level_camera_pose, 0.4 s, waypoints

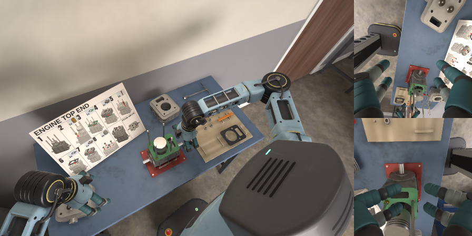R 72 762 361, -6 100 -4, 48 -1 -88, 33, tips 19 -25 109, 19 24 109, -19 25 109, -19 -25 109. L -230 640 116, 15 98 14, -69 0 73, 82, tips 19 49 131, 19 -49 131, -19 -49 131, -19 49 131. Base. Camera 923, 5 84 54, 100 -6 0
R518690340494600496548499412033t500500500i500500500m500500500r500500500 L443660279515598514431500573082t500500500i500500500m500500500r500500500 B500500500

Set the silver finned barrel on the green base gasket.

R520688341495600495548498412033 L443660279515598514431500573083
